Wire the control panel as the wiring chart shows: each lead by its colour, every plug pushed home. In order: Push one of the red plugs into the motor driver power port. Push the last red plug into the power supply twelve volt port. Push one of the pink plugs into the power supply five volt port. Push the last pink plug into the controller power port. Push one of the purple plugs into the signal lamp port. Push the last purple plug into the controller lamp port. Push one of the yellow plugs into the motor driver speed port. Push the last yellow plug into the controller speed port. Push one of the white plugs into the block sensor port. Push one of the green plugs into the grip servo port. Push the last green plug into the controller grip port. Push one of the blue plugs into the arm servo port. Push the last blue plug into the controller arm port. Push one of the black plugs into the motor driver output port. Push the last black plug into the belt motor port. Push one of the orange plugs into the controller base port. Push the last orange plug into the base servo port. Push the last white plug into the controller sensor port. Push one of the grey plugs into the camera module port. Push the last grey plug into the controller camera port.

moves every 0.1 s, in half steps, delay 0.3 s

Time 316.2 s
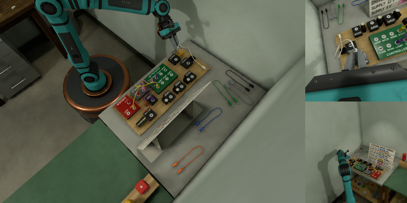C564 R521724446540574446420500441011

R496536499
R496528499
R497516500
R497510500
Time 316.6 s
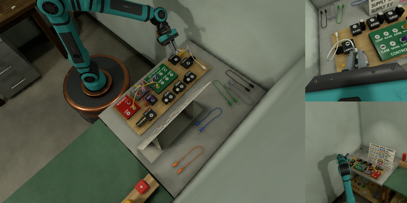C564 R520735445544568441420500440011

hold
hold
hold
hold
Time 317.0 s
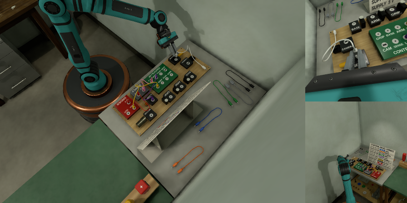C564 R519739445544567440420500440011

R497502500498500499500
R496506502497500498500
R496510502495500496500
R496508502
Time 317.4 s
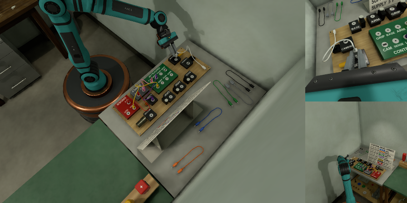C564 R519739445544567440420500440011

R497506500
R497504500
R497504500
hold
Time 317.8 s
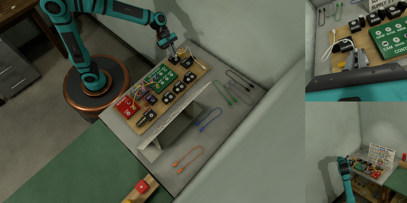C564 R519741446545565439420500440011

R497502500
R497502500
R497502500
hold
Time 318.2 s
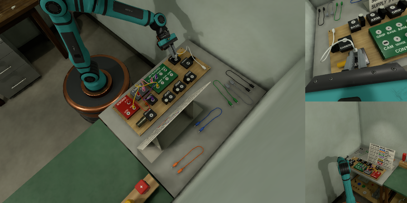C564 R519742446545565439420500440011

hold
R497498500500500500500
hold
hold
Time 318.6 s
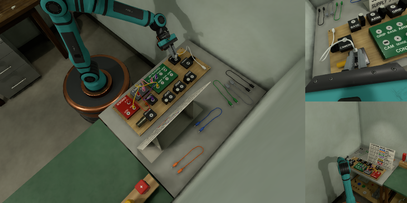C564 R519743445545565439420500440011

hold
R497500500
R497502500
R497504500
R497504500
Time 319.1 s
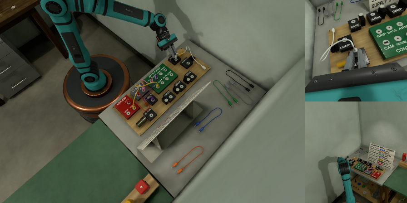C564 R519743445545565439420500440011

R497504500
R497506500
hold
R497506500
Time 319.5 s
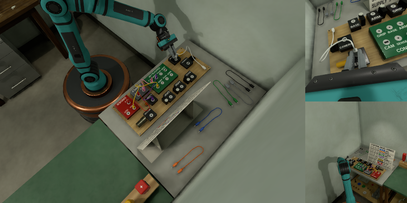C564 R519744445546565439420500440011

R497506500
R497508500
R497508500
R497510500
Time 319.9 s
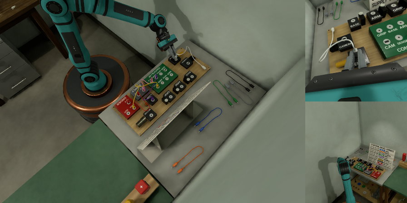C564 R519745445546564439420500440011

R497510500
R497508500
hold
hold
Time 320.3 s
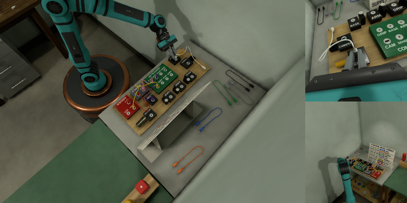C564 R519746446546564439420500440011

hold
hold
hold
hold
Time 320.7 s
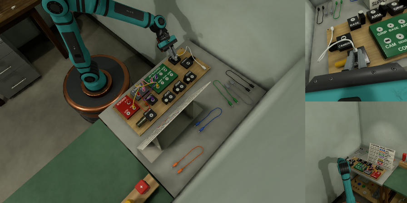C564 R519746446546564439420500440011

hold
R497502500
hold
R497500500
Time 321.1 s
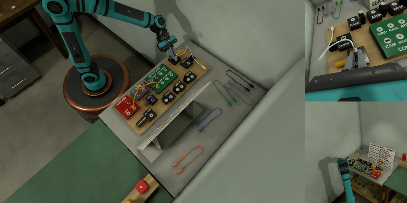C564 R519746446546564438420500440011

R497498500
hold
hold
hold
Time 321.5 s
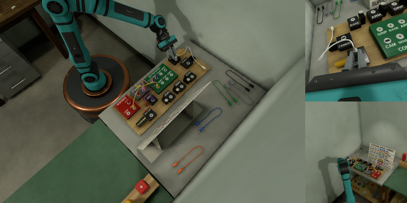C564 R519746446546564439420500440011

hold
hold
hold
hold
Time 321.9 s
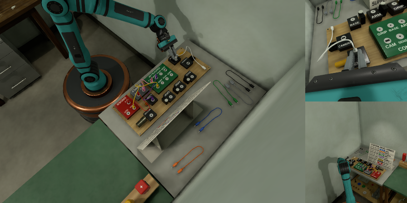C564 R519746445546565439420500440011

R497496500
hold
R497494500
hold
hold
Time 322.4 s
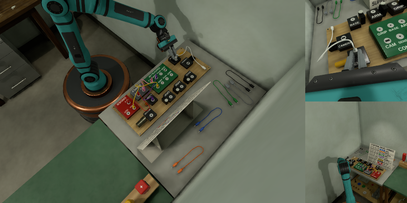C564 R519746445546565439420500440011

hold
hold
hold
hold
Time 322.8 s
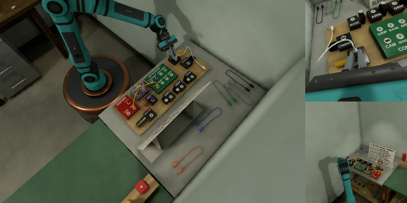C564 R519746445545565439420500440011

R497496500
R497498500498500499515
R497498500498500499511
hold
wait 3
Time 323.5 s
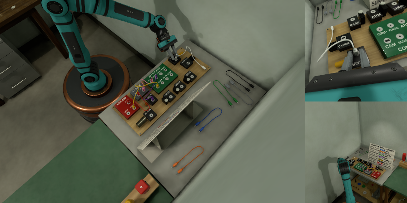C564 R519746445546565439420500440022

R496492502
R494486505
R491476508
R489470512
R488464516
R487462518
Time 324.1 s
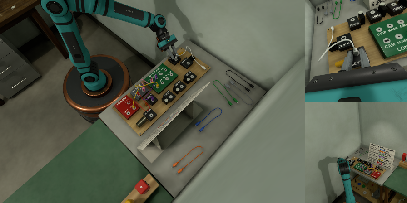C564 R519745446545565439420500440022

R485462516
R486464515
R489472512
R491478508
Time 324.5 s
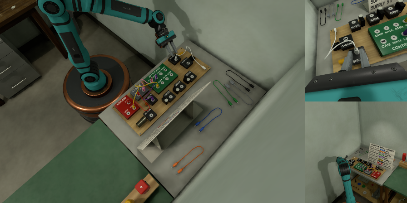C564 R517739449546565439420500440022

hold
hold
hold
hold
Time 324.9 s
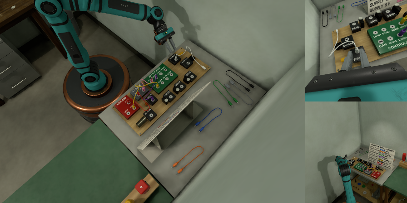C564 R515735451545565439420500440022

hold
R499494502
R500490500
R502484497
R504478495
R505472494
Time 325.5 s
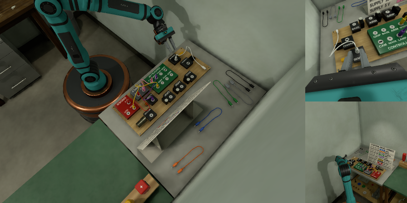C564 R515734451546565439420500440022

R508464493
R509460492
R509458492501502498500
R509460492504506495500
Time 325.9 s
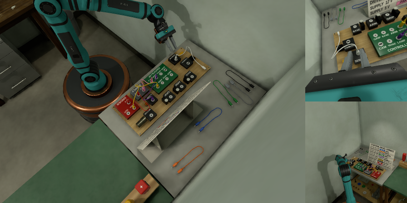C564 R516731450545565439420500440022

R509458492506508492500
R509460491509514487500
R509460491513518482500
R511462488516524477500
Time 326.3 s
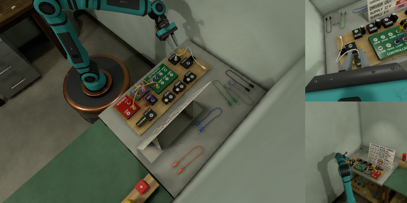C564 R518724448545565439419501441022

R514466485518526476500
R520470481518528473500
R522474480518528473500
R527476475520528472500
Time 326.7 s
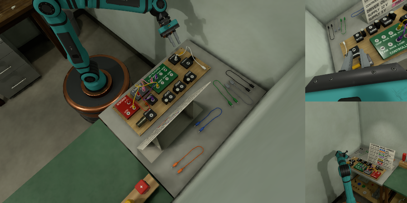C564 R521717446545565439413516453022

R528478473519528473500
R531480471520528473500
R532480470518528474500
R532482468518530473500
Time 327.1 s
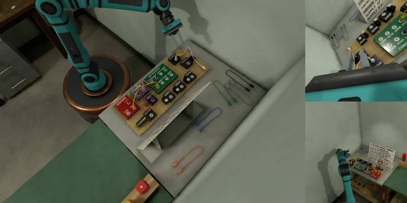C564 R525713442545565439411536472022

R532480469519530473504
R531482471519528472500
R533480469517528473500
R531482469517528472500
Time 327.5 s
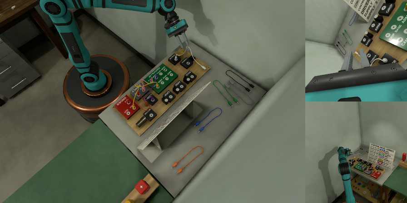C564 R532710436544565438415552494022

R533480469517528472500
R531482468518528473500
R533480469518528473503
R532482470518528473500
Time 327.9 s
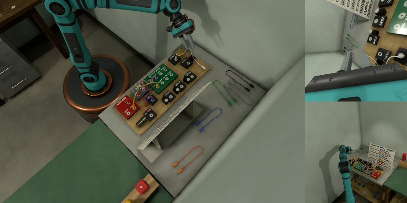C564 R538707431544565438426566516026

R533480470518528472495
R531486469518528471500
R533490470517528471500
R529498469518528471500
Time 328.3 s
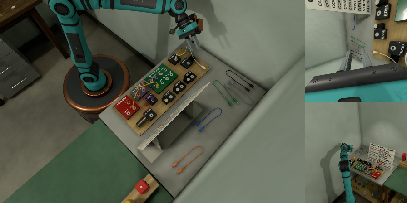C564 R544704425544565438443574536029

R530504468517528472500
R528510466518528473500
R528512468516528472500
R530514468517528473500
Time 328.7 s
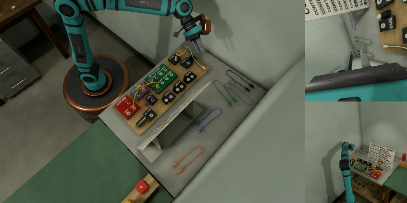C564 R551704419544564437464577553023

R530512468516528472500
R530512466517528471500
R528512469515526474500
R517508478511518482500
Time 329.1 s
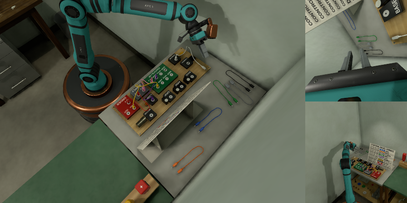C564 R557706413544564436488574566023

R506502492506508492500
hold
hold
R498496500
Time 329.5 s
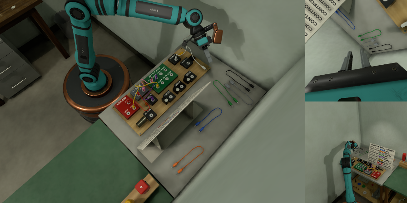C564 R562709408543563436509568573023

R500498498500502498500
R509502489507510489500
R519508477512520480500
R527512469516526473500
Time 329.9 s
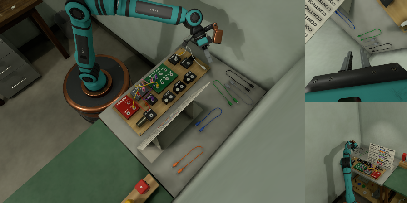C564 R562709408543563436509568573023

R530514469516528472500
R530514468517528472500
R530514467517528472500
R529512467517528470500
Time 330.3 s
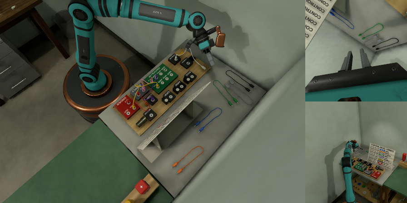C564 R566711404543563435526560576023

R529514469516528471500
R529512470517528471500
R530512469517526471500
R530514467518526471500
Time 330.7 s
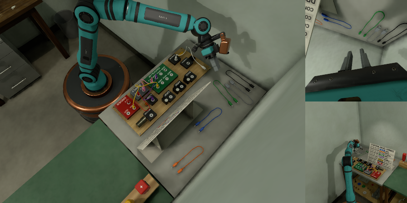C564 R571714399543563435546547575023

R529514467516528470500
R528516468516528471500
R525520471515526473500
R522520471512522476500
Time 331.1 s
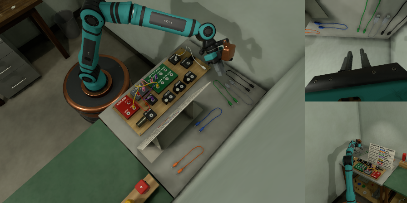C564 R578717392543562434568526568023

R518524474512520479500
R516524475509516484500
R513526477505510489500
R512530477502506494500
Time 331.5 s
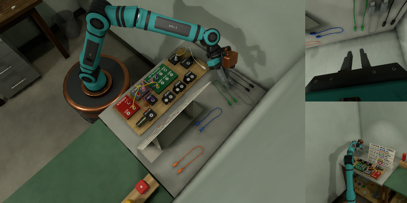C564 R583721387542561433581507558023

R511530479
R511530479
R511530478
R511532478
